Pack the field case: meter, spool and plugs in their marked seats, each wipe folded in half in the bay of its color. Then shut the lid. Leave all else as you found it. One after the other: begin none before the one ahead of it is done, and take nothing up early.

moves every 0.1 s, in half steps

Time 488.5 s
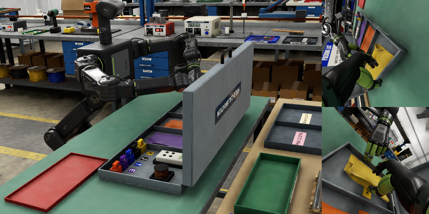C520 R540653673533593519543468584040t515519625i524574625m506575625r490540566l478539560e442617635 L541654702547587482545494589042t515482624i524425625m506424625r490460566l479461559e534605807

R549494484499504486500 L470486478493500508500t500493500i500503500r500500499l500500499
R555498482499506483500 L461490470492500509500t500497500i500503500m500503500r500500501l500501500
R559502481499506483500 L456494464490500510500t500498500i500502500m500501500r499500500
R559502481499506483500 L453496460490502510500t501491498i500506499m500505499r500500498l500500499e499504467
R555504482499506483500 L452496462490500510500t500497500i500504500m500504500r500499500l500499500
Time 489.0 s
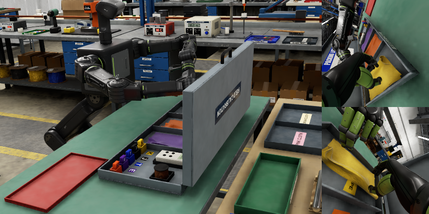C520 R556654667546587517542462582040t515519624i524574625m506574625r490540566l478539560e451621641 L530652693539589475546505589029t516474623i524431625m506429624r490460565l479461559e534606801

R549506484498506484500 L452494462489500512500t500497500i500504500r500500501
R535510490498504488500 L451496465490500513500t499500501i500503500m500503501r500500501l500500501
R522516495499502493500 L458498467492500512500t500498501i500503501m500504501
R510520497 L465504472493500508500t500497500i500502500m500504500
R504522499 L475510479494500505500t500496499i500502499
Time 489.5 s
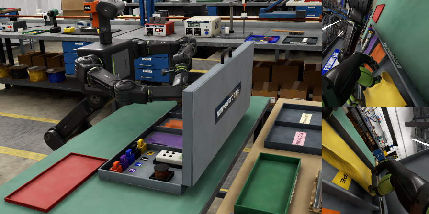C520 R564658665553583515541459582040t515519624i524574625m506574625r490540566l478539560e457625646 L519653683530590469544516588022t515472624i523435625m506435625r490460566l478461560e534609793

R500518500 L486516486t501490497i500506498m500505498r500500497l501500498
R500512503 L494520492t500499500i500501500m500501500r500500499l501500500
R500506503 L498518497t500497499i500502500m500502499r500500499l500500499
R500504503 L500512500t500495499i499503500m500503499r500500497l500500497
L501506502t499503502i500498501m500499501r500500501l500500501
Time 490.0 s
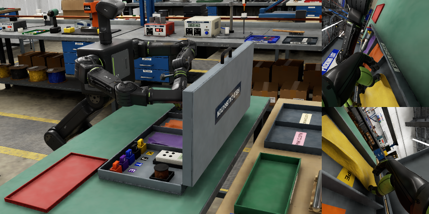C520 R564661665553583515541459582040t515519624i524574625m506574625r490540566l478539560e458627647 L518657681529590468544517588012t516466622i523439625m506438624r490460564l479461558e534612791

Lt499505502r500500502
Lr500500502l500500502
Lr500500501
hold
L498500501
R498500501 L498506501
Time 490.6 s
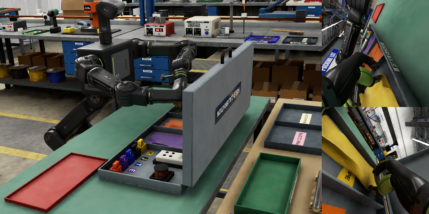C520 R564661665553583515541459582040t515520624i524574625m506574625r490540566l478539560e458627648 L518658681529590468544517588019t515470624i524436626m506436625r490460566l478461559e534613791

R497502502 L498512501
R497502502t500499501 L501516502
L503518500
Rt501498501 L506514498
L508508497
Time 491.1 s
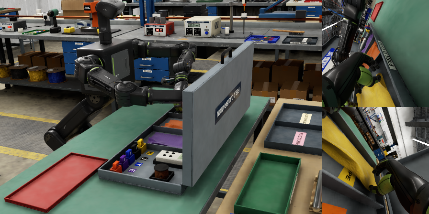C520 R564661665553583515541459582039t514521625i524574625m506574625r490540566l478539560e458627647 L519662681529590468544517588019t515470624i524436626m506436625r490460566l478461559e533615790

Rt502497500 L509504495
L510500497
hold
Rt502496500
L498498501t501501500
Lt501497499i500502499m500502499
Lt501488497i499506498m500506498r500500499l501500499
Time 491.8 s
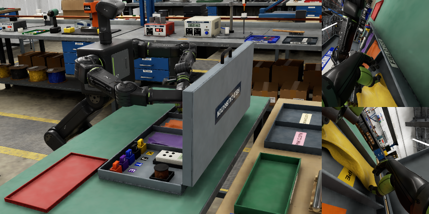C520 R564661665553583515541459582040t514520624i524574625m506574625r490540566l478539560e458627647 L521662680529590468544517588019t515470624i524436626m506436625r490460566l478461559e533616790

Rt502496501 Lt500496500i500505500m500505500r500500501l501500500
hold
Lt500501500i500499500m500500501r500500501
Rt503496501 Lt501488496i499505498m500506497r500499498l500500498
Lt500497501i500504500m500505500r500500499l500500501
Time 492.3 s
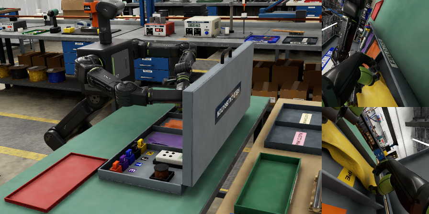C520 R564661665553583515541459582040t514520624i524574625m506574625r490540566l478539560e458627647 L521662680529590468544517588005t516462623i523442624m506442625r490460566l479461559e533616790

Lt499500502i501502501l500500501
Lt499503502i501501501m500502501r500500501
Lt500497500i500504500m500504500
Rt503495500 Lt500495500i500505500m500505500
Li500505500
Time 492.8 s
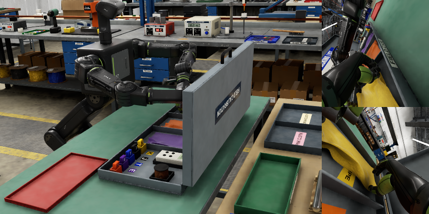C520 R564661665553583515541459582040t515520625i524574625m506574625r490540566l478539560e458627647 L521662680529590468544517588000t515459624i524447625m506449625r490460566l479461560e533616790

Lt500495500i500505499m500505500
L496498501t500495500i500505499
L492498499t500494499m500501499
L489498499t501486495i498507498m499506497r500500499l500500499e499494496
L486498498t503473489i495513494m498512493r500500497l500500497
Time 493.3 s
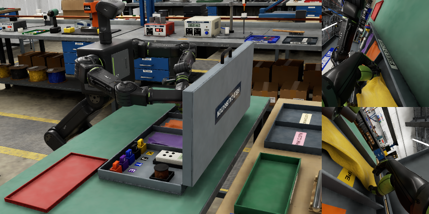C520 R564661665553583515541459582040t515519624i524574625m506574625r490540566l478539560e458626648 L520662679530590468544517588000t515457625i525450626m507451626r490460566l479461560e533615789

L486498498t504467484i493516492m498516491
L483500498t504469485r500500497l501500497
L485498497r500500497l501499497
L486498498i493512495r500500497
L487498500t503474487r500500497l500500498
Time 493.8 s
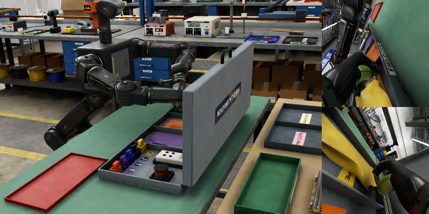C520 R564661665553583515541459582040t515519624i524574625m506574625r490540566l478539560e458626648 L517662679530590468544517588000t515450623i525454624m506453625r490460561l479460555e533615787

L490498500r500500497l500500498
Ll500500498
Lr500499498l500499498
L498498501
Lt499508501i498496501m501496500r499499502l500500501
Lr499500505l500501504
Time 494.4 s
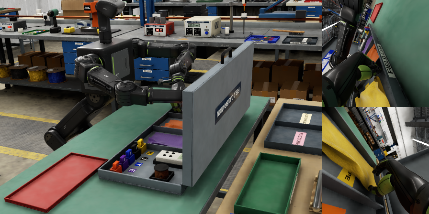C520 R564661665553583515541459582040t515519624i524574625m506574625r490540566l478539560e458626648 L515662678529590468544517588000t515450623i526452625m506453625r490459558l479459552e533615787

Lr500500506l500501505
Lt501493497i497505498m500504498
Rt502496501 Lt503483492i496511495m499508495r500500499l501500500
Lr500500497l501499498
Lt502487494i498509496m499507496
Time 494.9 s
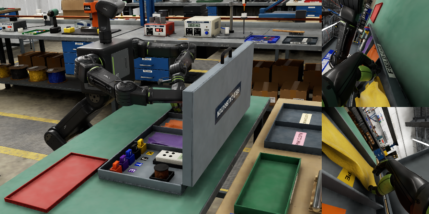C520 R564661665553583515541459582040t515519625i524574625m506574625r490540566l478539560e458626648 L515662678529590468544517588000t514450622i523452625m505452624r490459561l479460555e533615787

Lt503484492i498509496m500508495r500499497l500500498
Lt504483492i497509496m500509495l500500498
Lr500499498
Lt503482491i496510496r500499498l500499498
Lt504482491i497511495
Lt504485492i497510495
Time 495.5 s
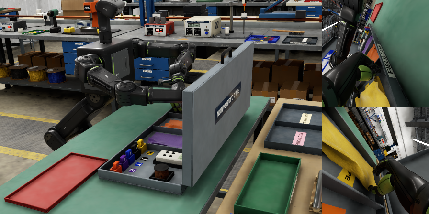C520 R564661665553583515541459582040t515519625i524574625m506574625r490540566l478539560e458626648 L515662678529590468544517588000t514447621i523451625m503454623r490458558l479459553e533615787

Lt503489494i497508496m502505497
Lt503489494i496508496m502503498
Lt504485491i496511495m501505497
Lt503487493i497511495m500504498r499500499
Lt503489495i498510496m500500501
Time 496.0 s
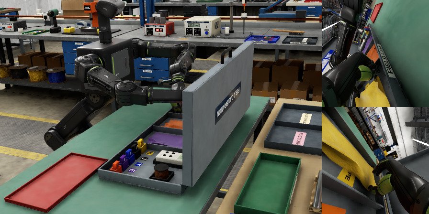C520 R564661665553583515541459582040t515519625i524574625m506574625r490540566l478539560e458626648 L515662678529590468544517588000t514445620i522452624m505460619r490458557l479459552e533615787

Lt503490495i499509496
Lt500496498i497504498m500497502r500500501
Lt501496498i497505498l500500501
Lt501493496i497506497m500499501
Rt502496500 Lt502490495i497509496m500501500
hold
Lt502489494
Lt502491495m500500501
Li497507497
hold
hold
hold
hold
hold
hold
hold
hold
hold
hold
hold
hold
hold
Rt502496501
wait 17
Rt502495500
hold
hold
hold
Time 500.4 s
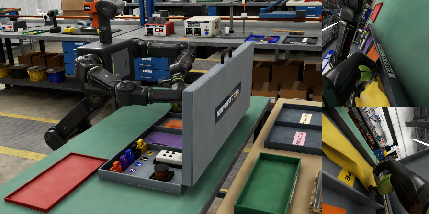C520 R564661665553583515541459582040t515519624i524574625m506574625r490540566l478539560e458626648 L515662678529590468544517588000t515445620i524452624m505459620r490458558l478459553e533615787

hold
hold
hold
hold
Rt502496501
hold
hold
hold
hold
hold
hold
Rt502496500
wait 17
Rt502496501
hold
R498500501 L498494501t501495498i497505498m500498502r500500499l501500499
R498496501 L498490501t502492496i497507497m500499500
R498488501 L498484504t502494497i497506497m500498501r500500501l501500500
R496480501 L497478505t501504501i499501499m501493503r500501504l500500502
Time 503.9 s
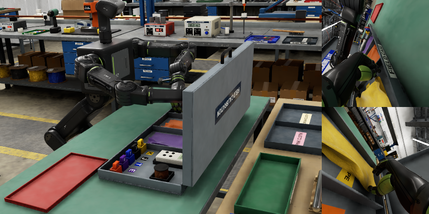C520 R564660665553584515541460582043t516517625i524574625m506574625r490540566l478539560e458626647 L515661678529590468544517588000t515445620i524452624m505459620r490458557l479459552e533615787

R497474502t499500500 L497472505t500516504i501492501m501487505l500501503
R497474502t498503499 L497470505t500520505m501484506r500501507l501502506
R497474502 L499472508t500521505i500491501m501487505r500501505l500502505
R492476503501500502500 L500474513i500491501m501486506r500501503l500501504
R484480505502498503500t500503500i500499500m500498500 L503474523502500499500t500523506i501489502m501479508r500500501
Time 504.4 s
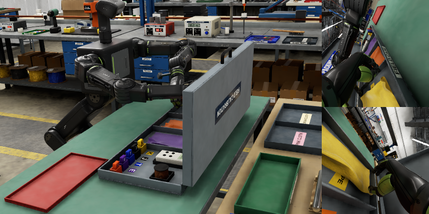C520 R564655665553583515541459582041t515518624i524574625m506574625r490540566l478539560e457623646 L515655680529590468544517588000t515446618i523450623m505458618r490460565l479461558e533611789

R469486506505496506500t500507499i500497499m500496499r500500498l501500498 L506476533504502499500i502488502m501479508r500500501
R458490508507494509500t500502500i500499500m500499500r500501500l501500500 L509476544506502498500t500526507i500487503m501480508
R450492511510494510500t500507499i500496500m500496499r500500499l500500499 L513476551508500497500t500527507i500486503m501481508e503472539
R446494512512492511500t500500501i500501500m500499500r500500501l500500501 L515478557508500497500t500530507i500484503m501475509e502472544
R445496511513492513500t500505500i500498500m500497500r500500499l500500499 L514478560508500497500t499516502i500492500m501485503
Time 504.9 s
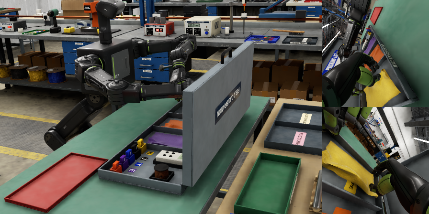C520 R552653667545586524540457581031t515525624i524571625m506570625r490540565l479539559e449622640 L518648692531591472545511588019t516470624i524434625m506438624r490460566l479461560e534605799

R446494512512492511500t500499500m500500501r500500501l500500501 L516478562509500495500t499510501i500492500m500489501
R446498512510492513500t500505499i500496500m500497500r500500499l500500499 L516482562509500495500m500493500
R450500511509492511500t500498500i500499500m500500501r500500501l500500501 L514480560508500497500t500507500i500493500m500493500
R459506510507494509500m500501500 L514480560508500497500i500495500m500495500
R470510511m500501500 L514482553508500497500t500506500i500495500m500495500
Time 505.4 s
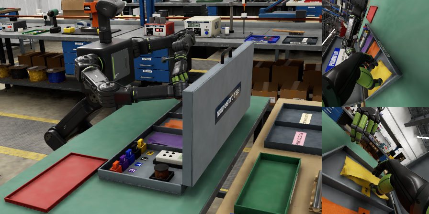C520 R539653670534588534540454579029t515526624i524569625m506569626r490540566l478539559e441623636 L522643708535591478546504589043t515482624i524424625m506424625r490460566l479461560e533601813

R482510509 L511486543508500497500t500504500i500497500
R491506507 L506490526m500498500
R495502504 L502494512
hold
hold
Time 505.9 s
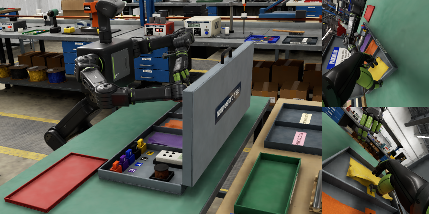C520 R536655671533588535540453579030t515524624i524570625m506569625r490540566l478539560e439624635 L524641714536591481546500589050t515486624i524421625m506421625r490460566l479461560e533600818

hold
R498506507497500502500t500502500m500499500
R496514511491500505500t501509498i500496499m500495498r500500498l500500498
R496518514487500506500t500504500i500496500m500496500r499500500l501500500
R496520514487500506500t500503500m500496500r500500501
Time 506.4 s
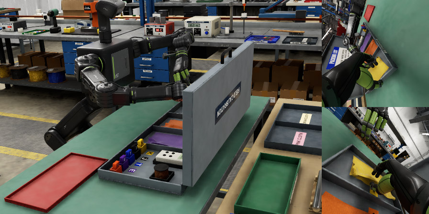C520 R535659673530591529541460582021t516530623i524566625m506566625r490540565l479539559e439623635 L524641714536591481546500589050t515486624i524421625m506421625r490460566l479461560e533600817

R498516514t499499501i500498501l500500501
R502510512t500503500i500499500r501500500
R501504507t500502500i500496500m500496500r499500500
R499500506t500503500i500495500r499500500
Rt500501500i500498500m500499500
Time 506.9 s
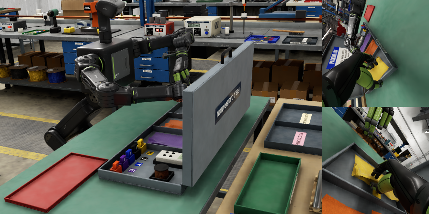C520 R536661675530592527542462583015t515532624i524562625m506561625r490540566l478539560e440623635 L524641714536591481546500589050t515486624i524421625m506421625r490460566l479461560e533600817

Rt500507498i499497499m500497499r500500499l501500499
Rt500502500i500495500m500496500r501500500l501500500
Rt500502501i500496501
Ri500497501m500496501
R498498501498500501500t500502501i500494500m500496501
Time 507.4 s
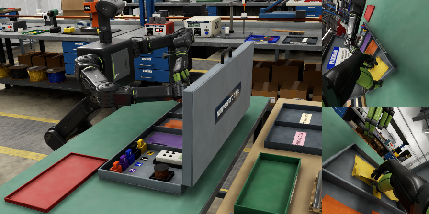C520 R536661675530592527542462583007t515535624i523557626m506556625r491540566l479539560e440623635 L524641714536591481546500589050t515486624i524421625m506421625r490460566l479461560e533600817

Rt500504500i500493499m500495500
R500494503498500501500t500505500i500493500m500494500
R500492503496500501500t500505500i500494499m500494500
R501486507489500506500t500505500i500495499m500494500
R503482510483500508500t500507500
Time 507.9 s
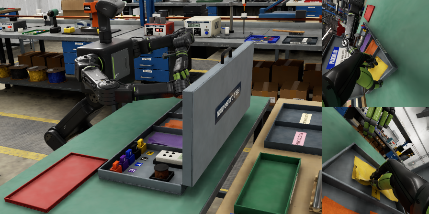C520 R536659675526594522543468585000t515537626i525550626m507550627r491540566l479539560e441621635 L524641714536591481546500589050t515486624i524421625m506421625r490460566l479461560e533600817

R504478512479500509500t500508499
R504478515476500511500t501516494i497493497m499491495r499500499l500500499
R505476516476500514500t502527488i495488494m498486491r500500497l500500497
R506476518474500513500t504535483i494484493m497482489
R505480516477500510500r500500497l501500497
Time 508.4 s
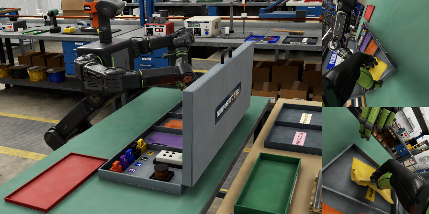C520 R538654678516599500545492589000t514539625i524549625m506550627r491540563l479539557e448609639 L524641714536591481546500589050t515486624i524421625m506421625r490460566l479461560e533600817

R506482513482500509500r500500497l501501497
R502486509489500506500
R500492503494500502500r500500497l500500498
Rr500500497l500500498
Rl500500498
